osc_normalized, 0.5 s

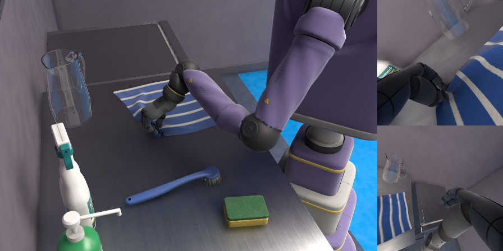R 409 61 421, 0 0 -100, 100 0 0, 83, tips 17 -11 104, 26 92 107, 7 92 107. L 431 377 16, 1 1 -100, -57 -82 -1, 0, tips 17 -33 106, 26 -44 107, 7 -44 107. Camera -97 1112 743, 38 -68 -62, -87 -49 0

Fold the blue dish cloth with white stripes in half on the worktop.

[0.002, 0.002, -0.001, 0.000, 0.000, 0.000, -1.00, 0.000, 0.000, 0.000, 0.000, 0.000, 0.000, 0.000, 0.000, 0.000, -0.112, -0.131, 0.266, -0.003, 0.001, -0.014, 1.00, 0.000, 0.000, 0.000, 0.000, 0.000, 0.000, 0.000, 0.000, 0.000]
